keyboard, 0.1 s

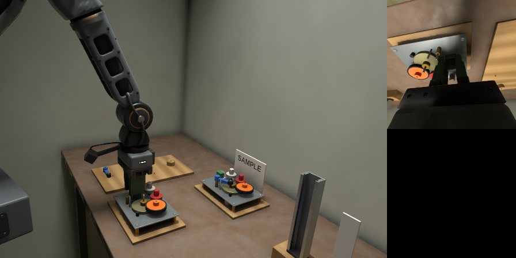R -127 361 644, 0 100 0, -55 0 84, 19. Base. Camera 422, 2 30 95, 100 -6 0

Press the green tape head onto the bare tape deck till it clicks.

> x19
